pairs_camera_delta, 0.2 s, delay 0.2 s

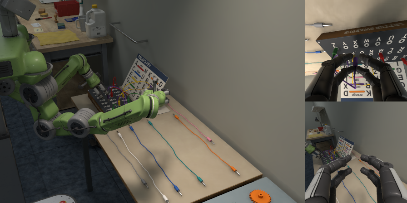R 25 -34 1467, 18 -21 96, 98 10 -16, 21, tips 18 -18 147, 18 19 146, -18 18 147, -18 -19 146. L -277 -44 1947, 48 67 57, -30 -48 82, 13, tips 18 14 147, 18 -14 147, -18 -11 146, -18 7 146. Base. Camera 1051, 1 -87 -49

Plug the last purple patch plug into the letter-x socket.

R: position x=+0 y=+0 z=+0 rotation rx=+0.0 ry=+0.0 rz=+0.1 grip=+1 thumb thumb_x=+0 thumb_y=+0 thumb_z=+0 index index_x=+0 index_y=+0 index_z=+0 middle middle_x=+0 middle_y=+1 middle_z=+0 ring ring_x=+0 ring_y=-1 ring_z=+0 | L: position x=-3 y=+20 z=+10 rotation rx=+0.8 ry=+0.4 rz=-0.6 grip=-1 thumb thumb_x=+0 thumb_y=+0 thumb_z=+0 index index_x=+0 index_y=+0 index_z=+0 middle middle_x=+0 middle_y=+11 middle_z=-5 ring ring_x=+0 ring_y=-10 ring_z=-5 | base forward=+0 left=+0 turn_left=+0.0
